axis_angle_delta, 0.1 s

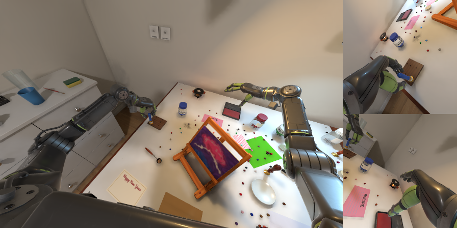R 659 -249 167, 28 41 -87, 48 73 50, 96, tips 15 -12 123, 21 106 124, 4 106 125, -13 107 122, -28 104 102. L 517 221 87, 0 2 -100, -66 75 2, 26, tips 15 -26 125, 24 -67 125, 7 -68 125, -10 -40 66, -22 -39 59. Base. Head 10 48. Camera 101 14 592, 66 12 -74, 17 -98 0

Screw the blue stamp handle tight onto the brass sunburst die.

right position: 0.0 0.0 0.0; thumb: 0.0 0.0 0.0; ring: 0.0 0.0 0.0
left position: -0.1 -0.1 0.2; rotation: -0.02 -0.02 1.00 25.0; gripper: 2.6; thumb: 0.0 0.0 0.0; index: 0.0 0.0 0.0; middle: 0.0 0.0 0.0; ring: 0.0 0.0 0.0; little: 0.0 0.0 0.0
base: 0.0 0.0 0.0
head: -0.1 0.0
